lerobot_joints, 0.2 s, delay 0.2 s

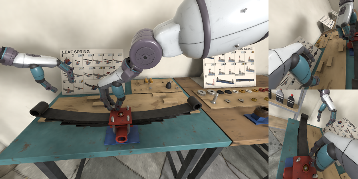R joints 169 33 -123 124 101 -33 27, 599 53 122, -1 0 -100, 51 86 0, 5, tips 21 42 152, 33 70 154, 8 67 154. L joints -24 105 71 110 116 -46 -20, 719 298 169, 17 -20 -97, -63 73 -26, 57, tips 21 -19 153, 30 -97 155, 6 -96 155. Torso joints 273. Base. Head -4 31. Camera 270 -7 395, 85 -6 -52, -7 -100 0
{"right_j1.pos": 169.5, "right_j2.pos": 33.0, "right_j3.pos": -122.7, "right_j4.pos": 123.7, "right_j5.pos": 101.1, "right_j6.pos": -32.6, "right_j7.pos": 26.6, "right_grip.pos": 4, "right_thumb_x.pos": 21.3, "right_thumb_y.pos": 42.4, "right_thumb_z.pos": 152.1, "right_index_x.pos": 33.3, "right_index_y.pos": 69.7, "right_index_z.pos": 154.1, "right_middle_x.pos": 8.2, "right_middle_y.pos": 66.7, "right_middle_z.pos": 153.6, "left_j1.pos": -23.7, "left_j2.pos": 105.5, "left_j3.pos": 70.6, "left_j4.pos": 110.4, "left_j5.pos": 116.2, "left_j6.pos": -46.0, "left_j7.pos": -19.9, "left_grip.pos": 48, "left_thumb_x.pos": 21.3, "left_thumb_y.pos": -19.0, "left_thumb_z.pos": 152.9, "left_index_x.pos": 29.9, "left_index_y.pos": -96.7, "left_index_z.pos": 154.8, "left_middle_x.pos": 5.8, "left_middle_y.pos": -96.1, "left_middle_z.pos": 154.7, "t1.pos": 272.8, "forward.pos": 0.0, "left.pos": 0.0, "turn_left.pos": 0.0, "pan.pos": -4.0, "tilt.pos": 31.0}

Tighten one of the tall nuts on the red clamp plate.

{"right_j1.pos": 166.1, "right_j2.pos": 32.0, "right_j3.pos": -115.5, "right_j4.pos": 128.6, "right_j5.pos": 78.2, "right_j6.pos": -51.0, "right_j7.pos": 71.9, "right_grip.pos": 0, "right_thumb_x.pos": 23.0, "right_thumb_y.pos": 56.9, "right_thumb_z.pos": 148.0, "right_index_x.pos": 32.0, "right_index_y.pos": 61.9, "right_index_z.pos": 151.2, "right_middle_x.pos": 8.0, "right_middle_y.pos": 60.8, "right_middle_z.pos": 150.2, "left_j1.pos": -23.7, "left_j2.pos": 105.4, "left_j3.pos": 70.6, "left_j4.pos": 110.4, "left_j5.pos": 116.1, "left_j6.pos": -45.9, "left_j7.pos": -19.8, "left_grip.pos": 48, "left_thumb_x.pos": 21.3, "left_thumb_y.pos": -19.3, "left_thumb_z.pos": 152.8, "left_index_x.pos": 29.8, "left_index_y.pos": -96.6, "left_index_z.pos": 154.8, "left_middle_x.pos": 5.8, "left_middle_y.pos": -96.0, "left_middle_z.pos": 154.7, "t1.pos": 273.5, "forward.pos": -0.1, "left.pos": 0.0, "turn_left.pos": 0.0, "pan.pos": -4.0, "tilt.pos": 31.0}
